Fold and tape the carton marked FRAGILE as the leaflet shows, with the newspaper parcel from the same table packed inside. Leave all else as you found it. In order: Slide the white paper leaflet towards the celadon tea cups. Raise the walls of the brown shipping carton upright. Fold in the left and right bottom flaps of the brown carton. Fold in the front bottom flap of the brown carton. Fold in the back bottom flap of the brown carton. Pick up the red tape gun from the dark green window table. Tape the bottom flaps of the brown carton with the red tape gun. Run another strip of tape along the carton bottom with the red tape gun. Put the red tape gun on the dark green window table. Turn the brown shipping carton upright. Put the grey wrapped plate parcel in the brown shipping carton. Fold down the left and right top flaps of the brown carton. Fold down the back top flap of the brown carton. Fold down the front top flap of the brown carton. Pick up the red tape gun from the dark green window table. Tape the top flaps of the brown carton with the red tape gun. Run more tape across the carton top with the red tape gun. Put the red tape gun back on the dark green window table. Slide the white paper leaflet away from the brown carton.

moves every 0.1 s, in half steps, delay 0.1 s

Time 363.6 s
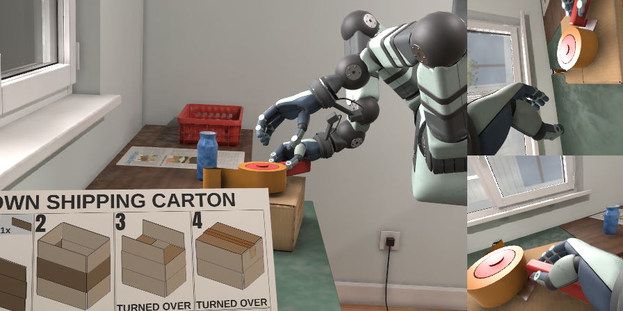C513 R529595644445547431422501563018t511521605i518552605m502552605r491550600e579514689 L523568590460581456577504436050t512492604i517430605m504429605r489429602e585512538

Rm500501500r500501500
Rt501500500i500501500m500501500
Rt501499499i500503500m500503500r501503500
Rt501496499i500507500m500506500r500507501
Rt501494499i499510500m500509500r500508501
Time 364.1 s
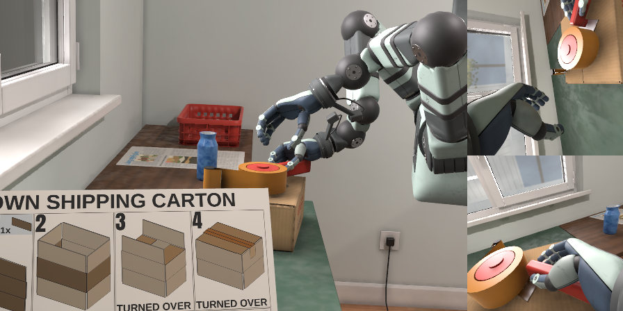C513 R529595644445547431422502563025t512518604i519556605m503555605r491554601e579514689 L523568590460581456577504436050t512492604i517430605m504429605r489429602e585512538

Rt501493500i499511500m501510500r499512502
Rt500493500i499511500m501511499r499514501
Rt500494501i500509500m501509500r499513501
Ri500505500m500506500r499507500
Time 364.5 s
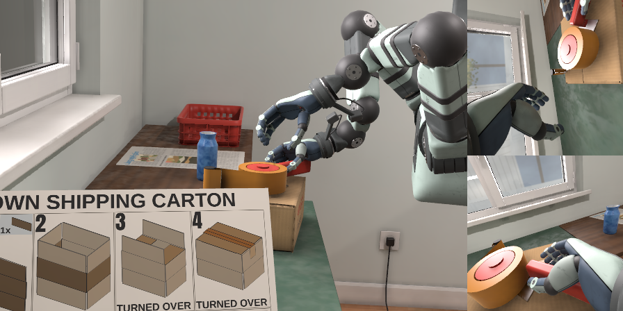C513 R529595644445547431422502563046t512510604i518569605m503568605r490569602e579514689 L523568590460581456577504436050t512492604i517430605m504429605r489429602e585512538

Ri500501500r500502500
hold
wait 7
R505480505
R507460509
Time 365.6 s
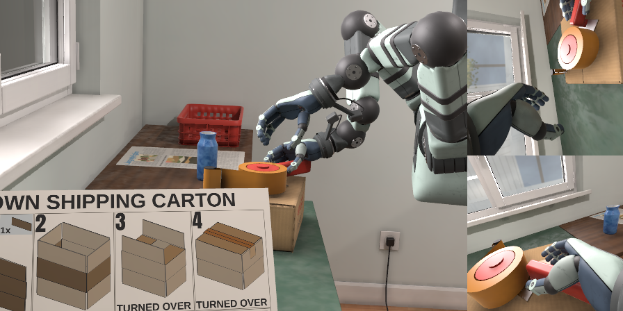C513 R529593645445547431422502563050t512508605i518570605m503571605r490571602e580513690 L523568590460581457577504436050t512492604i517430605m504429605r489429602e585512538

R511452511
R511452509
R509452509e532478536
R509454511502498500500e532484546 L503500506
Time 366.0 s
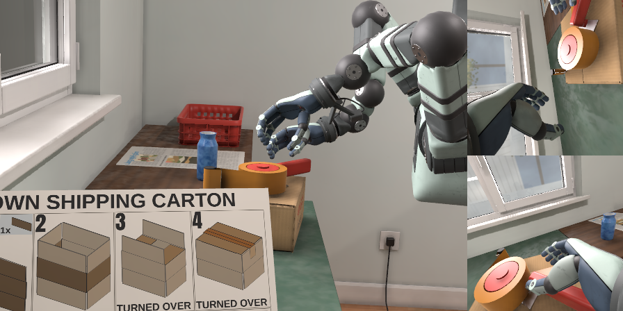C513 R531583646445547431422502563050t512508605i518570605m503571605r490571602e588507699 L523568590460581457577504436050t512492604i517430605m504429605r489429602e585512538

R504464529513492496500e536498581 L508504535498502502500
R502474545527484491500e542514610 L512506566496504503500
R505478557534480488500e547522605 L513508584494506503500
R507480555534478488500 L513510586494506503500
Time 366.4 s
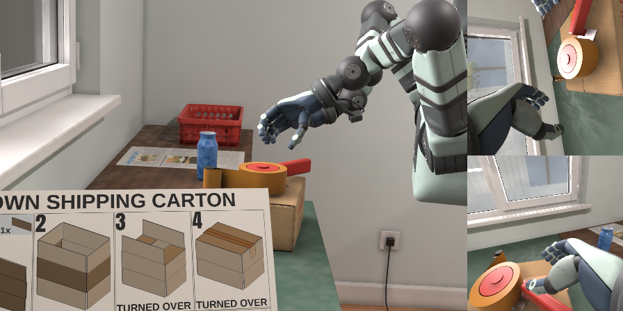C513 R532577655455561435416497555050t512508605i518570605m503571605r490571602e598509722 L525569602457579455575503434050t512492604i517430605m504429605r489429602e582504551

R506480551534478488500 L515514585496506503500
R503482553535478490500 L517516585496506503500
R501482553535478490500 L515516585494506503500
R501484553536480488500 L511514584494506503500
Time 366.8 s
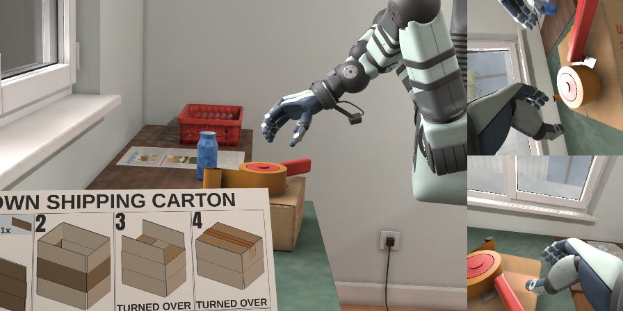C513 R532573666470579447408492539050t512508605i518570605m503571605r490571602e609513734 L528572620454575453572502431050t512492604i517430605m504429605r489429602e580497575

R501490553536480488500 L511520574496504503500e486502581
R504496551534480488500 L510528564498504504500
R504498549534480488500 L512530560498506504500
R504500549536480488500 L515528558496504503500
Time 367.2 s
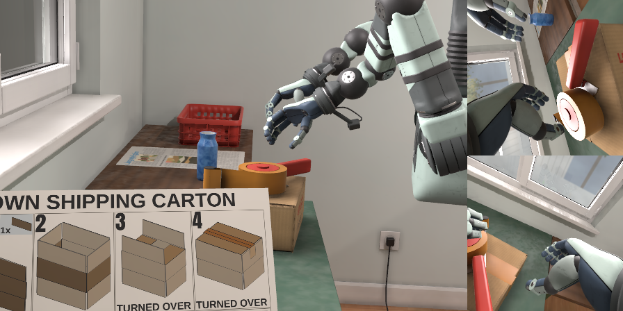C513 R533572678485593466403492522050t512508605i518570605m503571605r490571602e614513737 L529577635450573453570501428050t512492604i517430605m504429605r489429602e579498593

R506502549535478490500 L515530558496504503500
R506504551534480490500 L513528554496504503500
R504502549534480488500 L508518533
R502502545532482490500 L505506511
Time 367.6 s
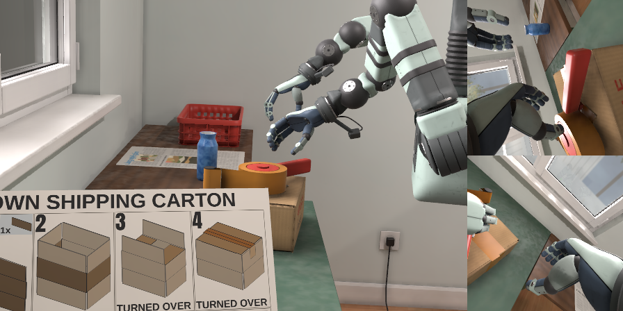C513 R534572690496599490400497505050t512508605i518570605m503571605r490571602e615511735 L531583646448570452568500427050t512492604i517430605m504429605r489429602e580501607

R501502526521488495500
hold
hold
hold
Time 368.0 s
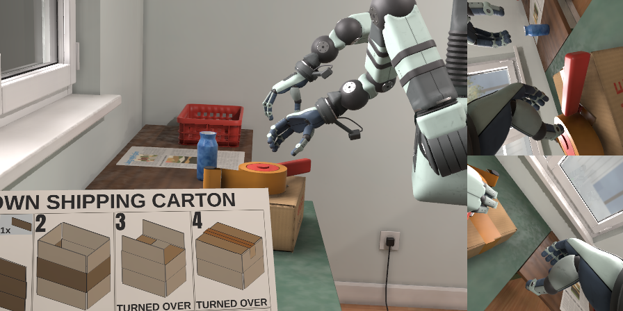C513 R534573694499600499400499499050t512508605i518570605m503571605r490571602e615510734 L532583646448570452568500427050t512492604i517430605m504429605r489429602e580501607

hold
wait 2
R504502501
hold
hold
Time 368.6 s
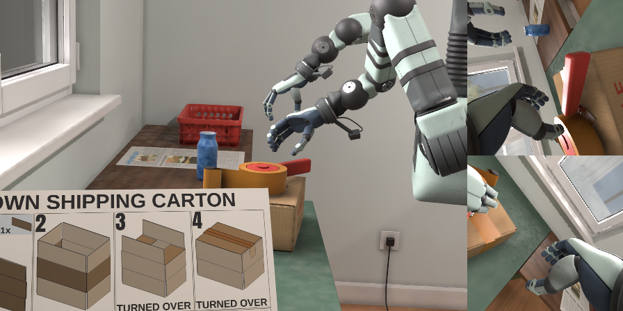C513 R534573693499600499400499500050t512508605i518570605m503571605r490571602e615510734 L531583646448570452568500427050t512492604i517430605m504429605r489429602e580501607

hold
L498518500
L492536497
L491544495
L491542495498502498500
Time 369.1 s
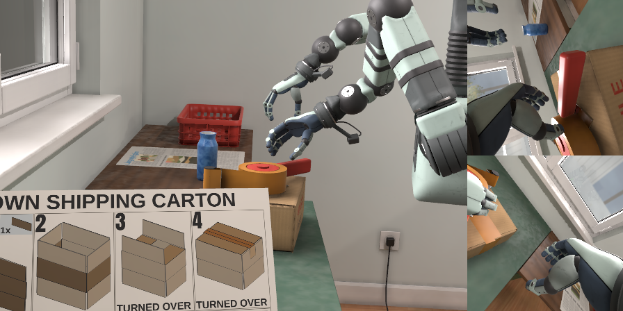C513 R534573693499600499400499500050t512508605i518570605m503571605r490571602e615510734 L530588645448570452568500427050t512492604i517430605m504429605r489429602e577504610

L496532498
L500524500500500500500
L502518502
L502514502
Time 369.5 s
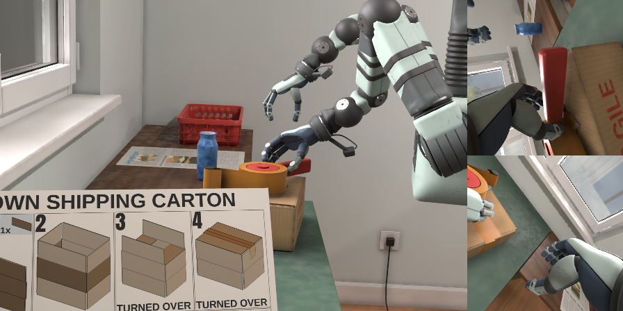C513 R534573693499600499400499500050t512508605i518570605m503571605r490571602e615510734 L529594644448571452568499426050t512492604i517430605m504429605r489429602e575506613

hold
hold
L504500502
Lt500496500i500503500m500503500r500503500
Lt500494500i500505500m500505500r500505500
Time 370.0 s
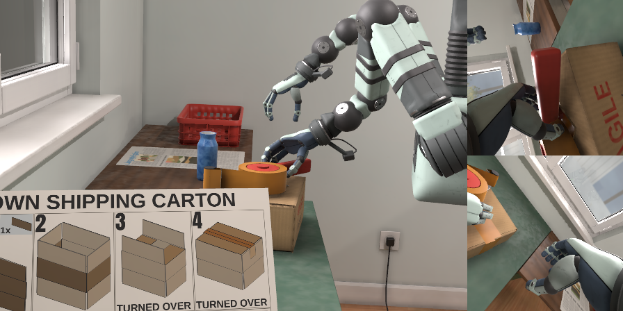C513 R534573693499600499400499500050t512508605i518570605m503571605r490571602e615510734 L529595644448571452568499426050t512491604i517430605m504429605r489429602e575507614

Lr500505500
Lt500495500i500505500m500504500r500505500
Lt500496500i500505500m500504500r500505500
Lt500496500i500505500m500504500r500505500
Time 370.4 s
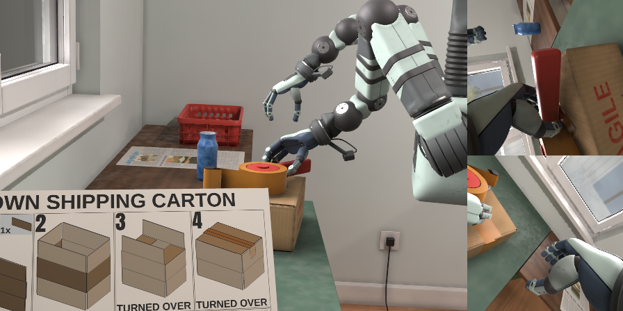C513 R534573693499600499400499500050t512508605i518570605m503571605r490571602e615510734 L529595644448571452568499426038t512485604i517436605m504435605r489436602e575507614

Li500505500m500504500r500506500
Lt500497500i500505500m500504500r500506500
Lt500497500i500505500m500504500r500506500
Lt500497500i500505500m500504500r500506500
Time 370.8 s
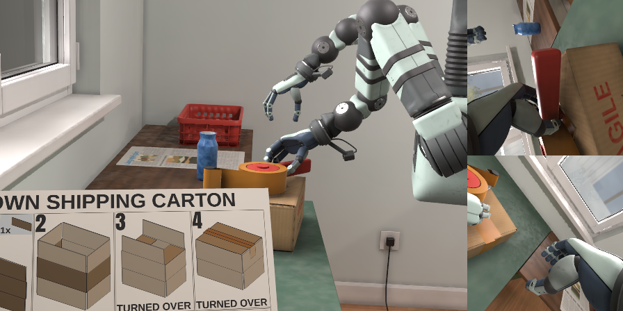C513 R534573693499600499400499500050t512508605i518570605m503571605r490571602e615510734 L529595644448571452568499426028t513482604i517442605m504440605r489443602e575507614

Lt500497500i500506500m500504500r500501500
Lt500496501i500506500m500504501
Lt500496500i500501499m500504500
Lt500501500i500500499m500505500
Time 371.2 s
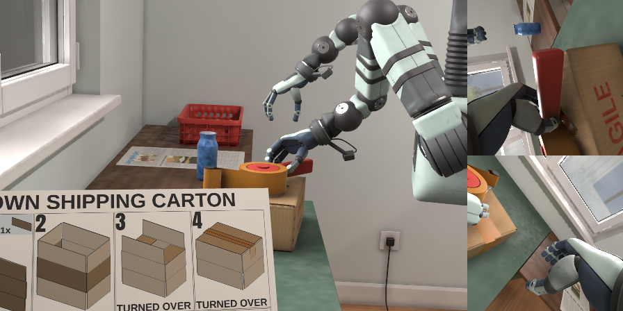C513 R534573693499600499400499500050t512508605i518570605m503571605r490571602e615510734 L529595644448571452568500426021t513479605i517446606m504445605r489445603e575507614

L502502500t500501500m500505500
Lt501490498i500506499m500502499r501502499
Lt503472490i500515495m500505497r501504499
Lt505459479i499523491m500510495r501506498
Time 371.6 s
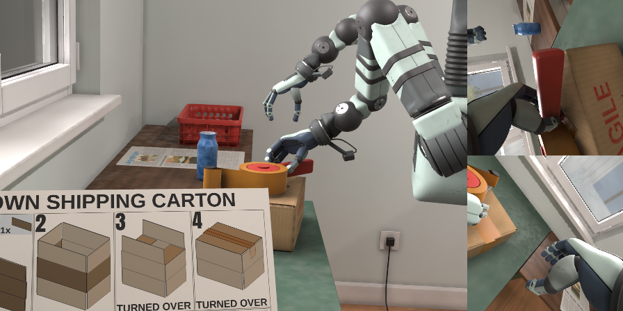C513 R534573693499600499400499500050t512508605i518570605m503571605r490571602e615510734 L529596644448571452568499426018t513477605i518447605m504447605r490446602e575507614

Lt506458475i499525488m500512494r500506498
Lt506459476m500513494
L504494502500500502500i497526487e493500491
L504482502498500504500
L504474502495500505500
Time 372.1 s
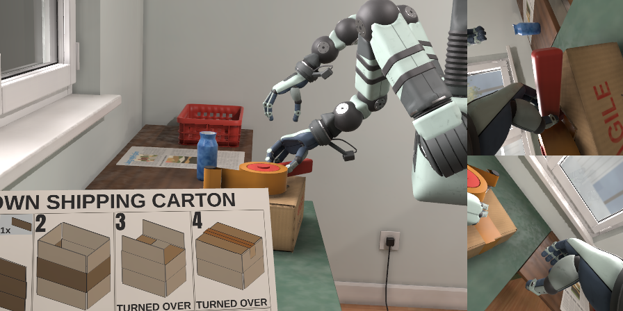C513 R534573693499600499400499500050t512508605i518570605m503571605r490571602e615510734 L529595644448570452567500426016t514475604i518447605m503447605r489447602e575507613

R504500502500500500500 L502472502495500505500
R504500502 L504468502493500507500
L504460502491498511500
L503456504488498513500t500459475m501510495r500501500
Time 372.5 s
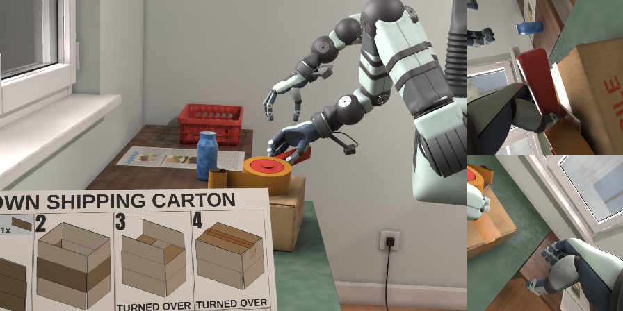C513 R534573693500600499400500500050t512508605i518570605m503571605r490571602e615510734 L529588644444566449567500426015t518475604i517447605m503449604r490451600e579504613

L503456506486500512500t498460476r500502500
L501466504489500511500
L502482502
Lt497460476i499528486r500502500
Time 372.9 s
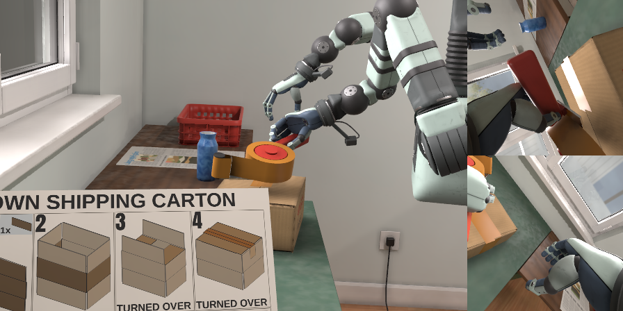C513 R534573693499600499400499500050t512508605i518570605m503571605r490571602e615510734 L529580645440557444568500427014t519475604i517447605m503449604r490452600e584502614

hold
Lt496460476m501509496r501503499
L500478498507490493500
L491442489523472477500
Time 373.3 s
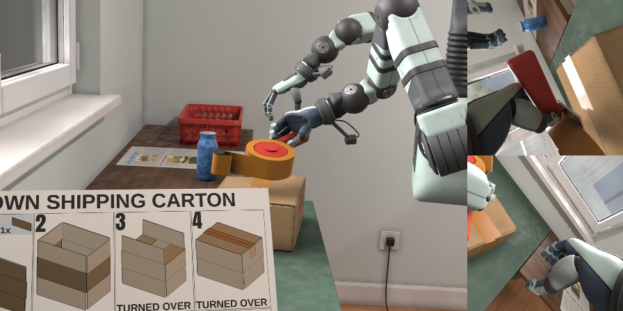C513 R534573694499600499400499500050t512508605i518570605m503571605r490571602e615510734 L529578644443560444570500429015t518475604i517447605m504449605r490453601e584501612

L487420478534456468500t495460476
L485418474536452468500
L487426474536450470500e503486442
L487438476536448474500e502490456
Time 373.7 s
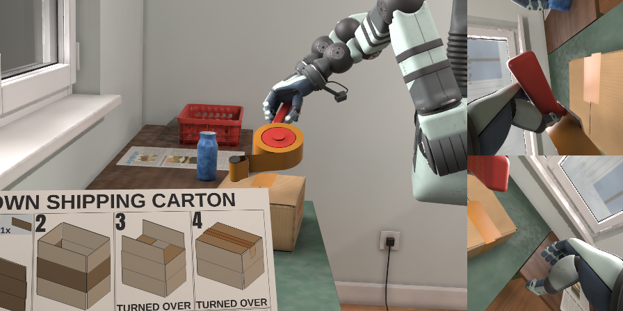C513 R534573693499600499400499500050t512508605i518570605m503571605r490571602e615510734 L526563638480585451590497457015t516475604i517447605m504448605r490451601e582497596

L487450476535448476500t496460476e500494468
L487458474535448478500e502496472
L487462472535448482500e498500471
L489468472532448484500e499500474
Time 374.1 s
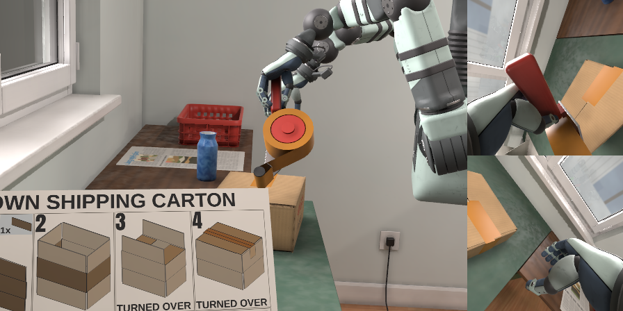C513 R534573693500600499400500500050t512508605i518570605m503571605r490571602e615510734 L523554632510597476599488493016t510475604i518448605m504446606r490448602e582496590

L491472473532450484500t502461478i499525487m500513494r501509496e500498472
L493472473532450486500e502498470
L494474471532450486500e498500467
L494480471530450488500t510461479i499522489e491506461
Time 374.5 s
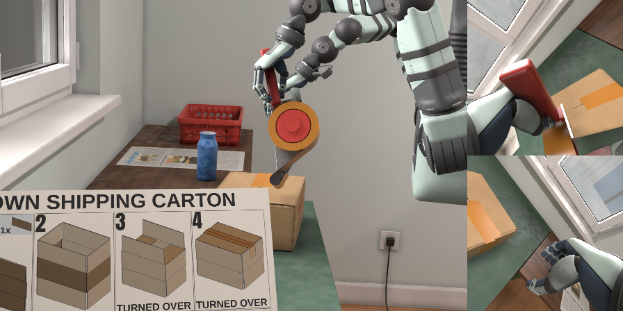C513 R534573693499600499400499500050t512508605i518570605m503571605r490571602e615510734 L522549626524597508593475526015t504475603i517450604m505446606r489445603e583496584

L493486473530450488500e493504459
L493490475530452488500t512460478e494506455
L493492475530454490500e488510448
L493494475527452491500e485516444
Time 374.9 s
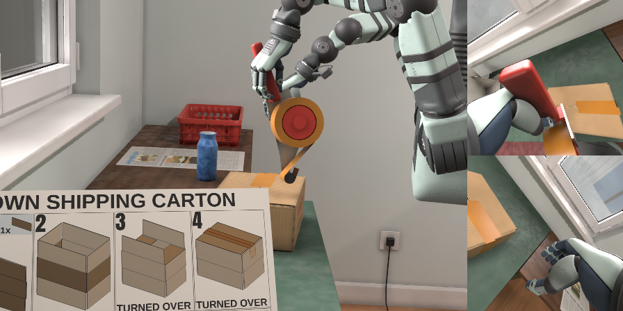C513 R534573693499600499400499500050t512508605i518570605m503571605r490571602e615510734 L520546621523589540576458549015t506476603i519450605m505446606r490445602e581497575

R496508483500502500500 L493498475527454491500t512460478r501512495e484520439
R486522450500504500500 L495502473527454491500e484526433
R480532423502504500500 L496508471527454491500e487530430
R479534415502506500500 L496510471527456491500t512460478r501511495e491532430
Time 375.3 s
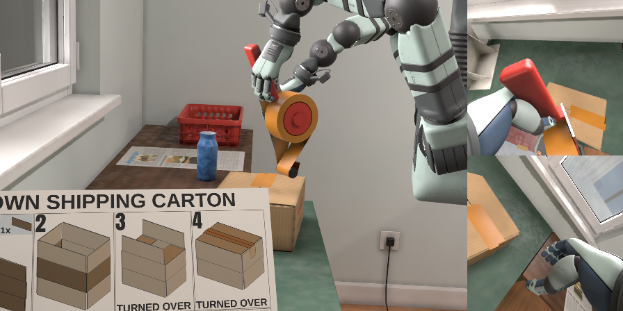C513 R531577684500600500400500502050t512508605i518570605m503571605r490571602e607507726 L518547615509577563553443562015t507476604i519450605m505446606r490445602e578501562

R479534415500506500500 L499510474527456491500e493534431
R480534421500506500500 L501510476527456493500t513459477e495536431
R482534423500506500500 L499516478527458493500e495542431
R482530419500504500500 L495526477529458494500e494550433
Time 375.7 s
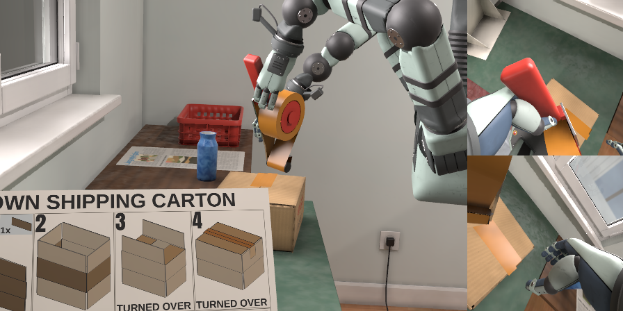C513 R526584665500600500400500507050t512508605i518570605m503571605r490571602e594505709 L517550610489562577530428562016t509476604i519449605m505446606r490446601e577508548

R486534436500504500500 L495532477529458494500t512459477m499513494r501509496e494556433
R494544469 L497534475529458494500e492562434
R501554496 L500524484523468495500e494552449
R503560506 L503510494510484497500
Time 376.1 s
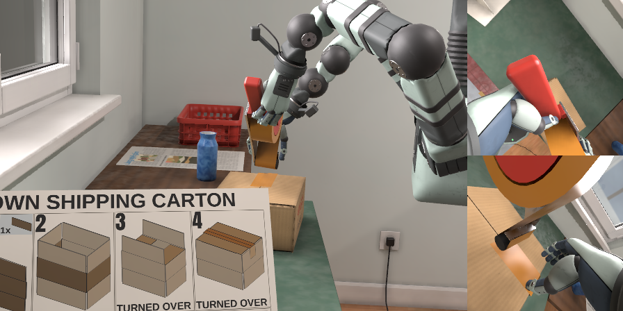C513 R524594656501600501400501509050t512508605i518570605m503571605r490571602e586509700 L515557605468547582509416553016t512476604i519448605m504447605r490448600e576519536

R503548504 Li498525487r500506498
R502528502 L504498502
R502514502 L504498501502500500500
R502512502
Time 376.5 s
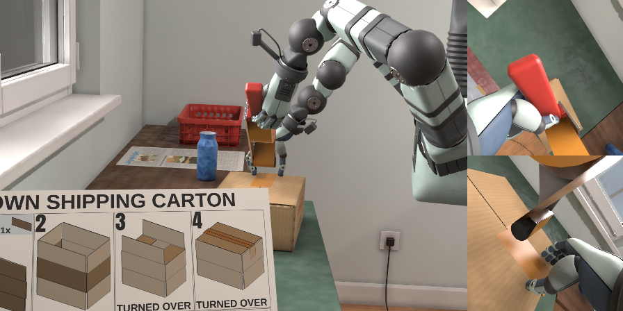C513 R523601657501600500400500508050t512508605i518570605m503571605r490571602e583512699 L515557605466547581508415552016t513476604i517448605m504447605r489449600e576520536

R502510502
hold
L502498502502500500500
Ri500501500
Rt501501499 L502498502
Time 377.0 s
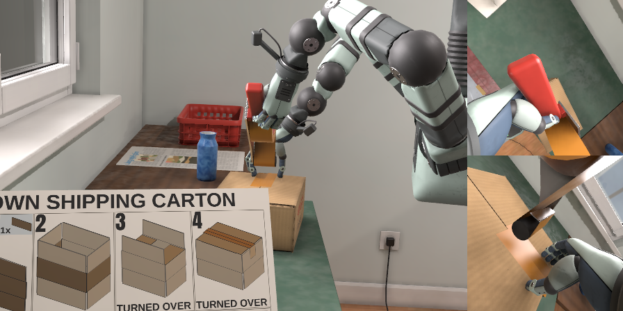C513 R523601657500600500400500509049t513508604i518570605m503570605r490571602e582512699 L515557605466547581508415552016t513476604i517448605m504447605r489449600e576520536

hold
hold
Rm501502501 L502498502
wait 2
L502496518487502504500
Ri500502501 L504494533473502507500
Rt499499501m501503501 L507492541467502508500
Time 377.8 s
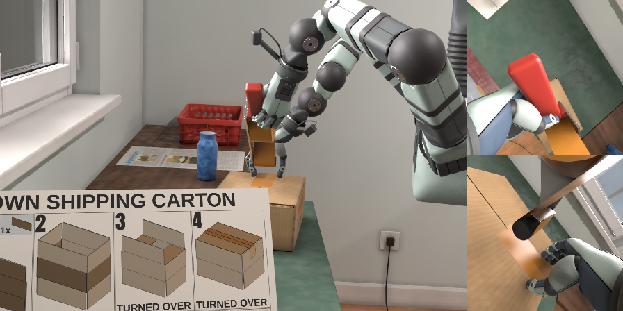C513 R523601656499600501400499509049t513508604i518570605m503570605r490571602e582512699 L515557607466552578511419558016t513476604i517448605m504447605r489449600e575514542

L509494541467502508500
L509494539467502508500
Rm500502501 L507496537469502508500e516454579
Rt500501500m499501501 L505500521471502506500e526460568
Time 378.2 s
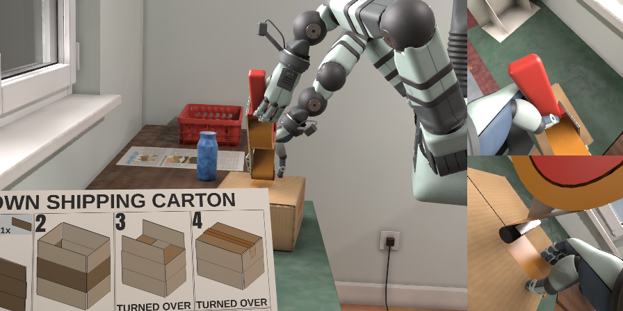C513 R523601657499600500400499509050t512508605i518570606m504571605r490571602e582512699 L516556615463569563516438577016t513476604i517448605m504447605r489449600e576503561

Rt501506500i500499500m499498500 L503502504473500505500e526472552
Rt501511499i500496499m499496499 L501502492477500503500
Rt501515498i500493499m500495499 L501500490479500503500m500510496r501504499
Rt501511498i500494499m500497499 L503500494488500502500
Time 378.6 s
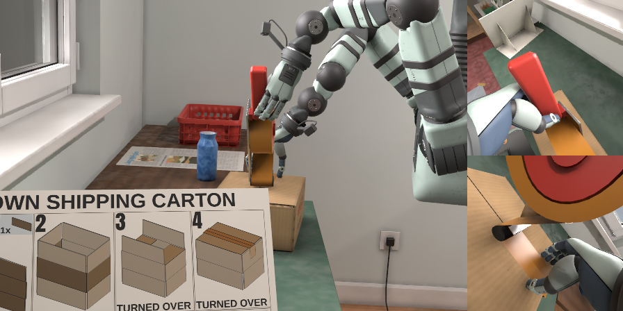C513 R523601656500600500400500508045t513511605i518569605m503569605r490571602e582512699 L516557615461578548518455588015t517475604i517447605m504448605r490452599e581498571

R503508504t500504500i500497500m500501500 Lt502460477i500528486
Rt500496501i500499500 L502500500
Rt499490501i500502500m500502501r500498500
Rt499486501i500504501m500503501r499500500 Lt500461478r500502500
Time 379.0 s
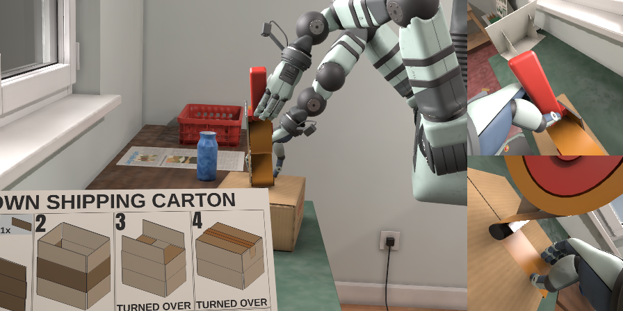C513 R523601656499600500400499508036t513519604i518567605m503568605r490571602e582512699 L516557614460580546519458589015t518475604i517447605m504449605r490453599e581498572

Rt499485500i500504500
Rt499487500i500504500
Rt500491500i500504500m500503500 Lt499461477r501503499
Rt500501500i500504500 L502500500499506504500
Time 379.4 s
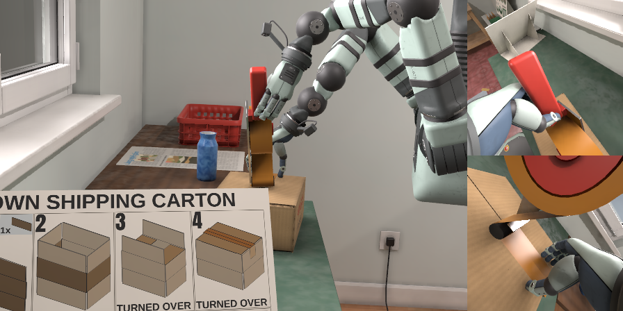C513 R523601656499600500400499508053t512504604i518570605m503569605r489571602e582512699 L516556614460580546519458589015t518475604i517447605m504449605r490453600e581498572

Rt500504500 L502500498501512508500
Rt500505500m500503501 L501500496503514508500
Rt500504500 L501500496503514508500
L500498498501514508500t498461477
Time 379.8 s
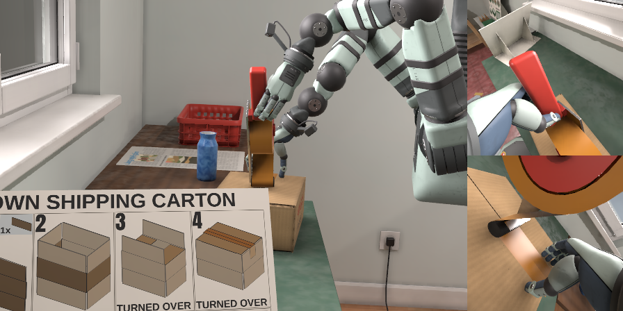C513 R523601656499600500400499508052t512505604i518571605m503570605r489571602e582512699 L516556613460577550528458586015t517475604i517447605m504449605r490453600e582499566

Rt500504500 L501498496501512508500
L500500484501508506500
Ri499501500 L498502471
Rt501503500 L496500469
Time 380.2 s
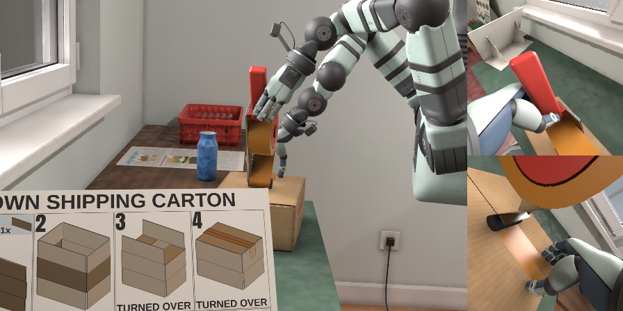C513 R523601657500600500400500508051t512508604i518572605m504570605r489571602e582512699 L515556611460574554537459584015t516475604i517447605m504448605r490452600e583500559

L495500473
Ri500499500m500503501 L498500484
L501500496498500502500t498461477
hold
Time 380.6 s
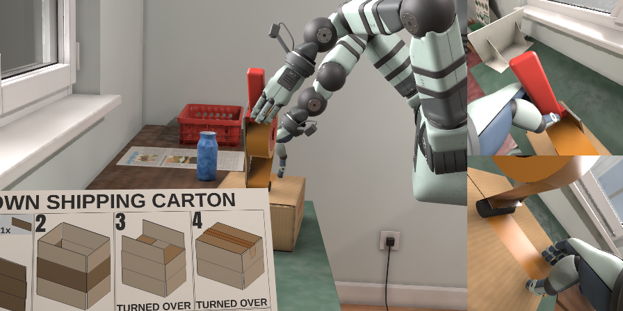C513 R523601656500600500400500508050t513508604i517572605m503570605r489571602e582512699 L514556606461574554537459583015t516475604i517447605m504448605r490452600e583501556

Rm499504501
Rt500502501i500498501 L500500500
L500498486498498500500
L498498471t497461478
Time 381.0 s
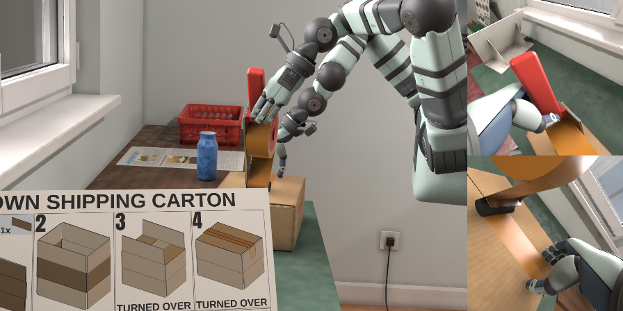C513 R523601657500600500400500508050t513509605i517572606m503570605r489571602e582512699 L514556605460575553537460584015t515475604i517447605m504448605r490452600e584501556

Ri500498500 L496498465
Rm500503501 L496498465
Ri501497499 L496498465498498500500
L496500465e496520465
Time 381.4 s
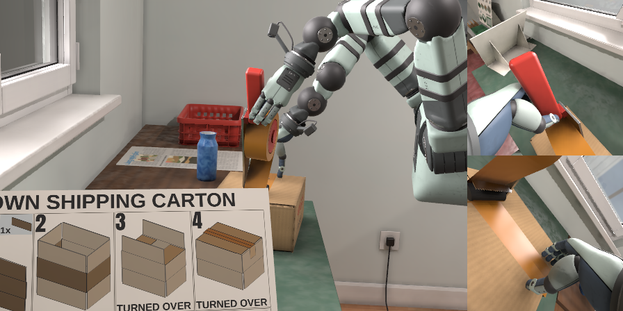C513 R523601657500600500400500508050t513509605i517571606m503571605r489571602e582512699 L513556597460575553536460584016t513475604i517447605m504447605r490451600e585503551

Rt500501500 L494500465498498500500e492524465
Rt500501499i500501500m501502501 L492500465e494522467
Rt500500499 L492500465500498500500e496522467
L494500467e496522469
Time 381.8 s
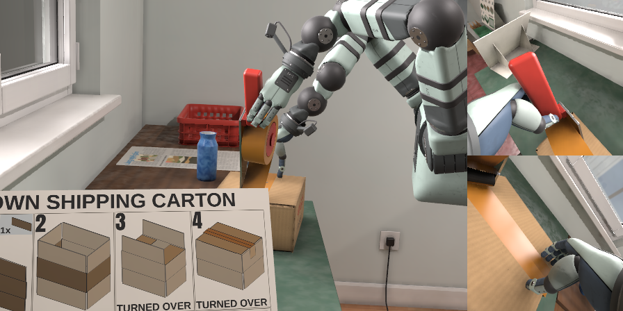C513 R523601657500600500400500508048t513509605i518569605m503571605r489571602e582512699 L512556589460575552535460585016t513475604i517447605m504447606r490450601e584507544

R504508502t500499500i500501500m500502501 L499500480498498500500m500512494e497516479
Le497508492
Rt500499500
hold
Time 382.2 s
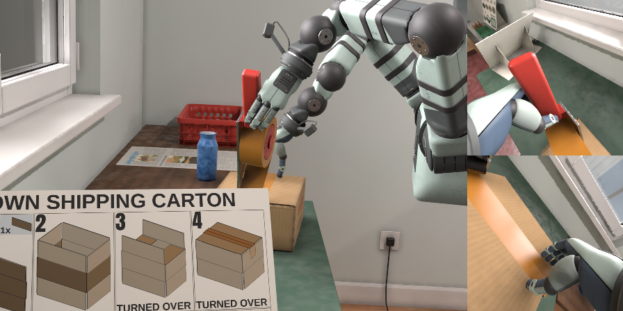C513 R523601657499600501400499509049t513509604i518570605m503571605r489571602e582512699 L511556585459576551533460585016t512475604i517447605m503447605r490450601e584508543

L500504500502500498500t500463481i499526487m501511495
L496510485515492492500t501461479i499527486m501512494
Rm500501500 L494518471528486483500
L490522465535482478500t502460478
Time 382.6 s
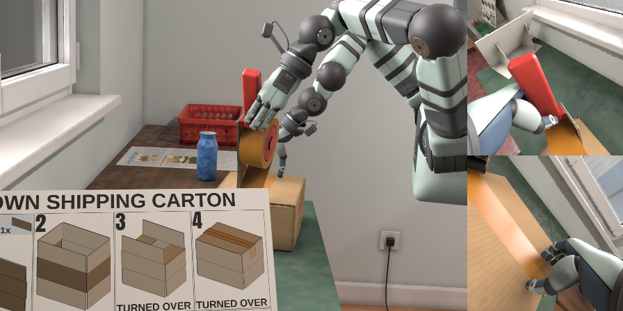C513 R523601657499600500400499508050t513508604i518570605m503571605r489571602e582512699 L511556583461573556528452583016t510476604i518449605m503447605r490449601e584512539

L488524464537482479500
L490532465538490485500t505460478i498524487m501511495
L492542465540496489500
L497548463541498491500
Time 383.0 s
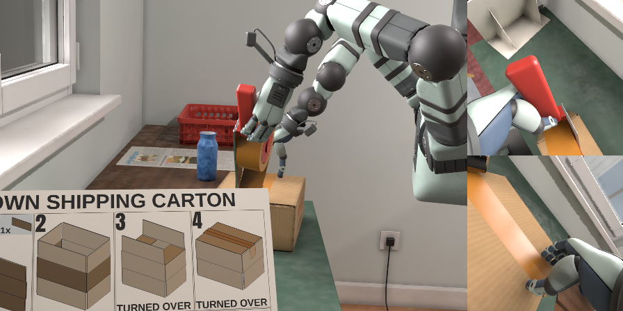C513 R523601657500600500400500508050t513508604i518570605m503572605r489571602e582512699 L508561574464561571513428568016t508477604i518450605m504448605r490448601e583523528

Ri499500500m501500501 L497552463541500491500t507459478r500508497
L495550463541500493500
L497544459541498493500
Ri500501500m500500501 L497542461539498493500t509459478r501509496e500592470
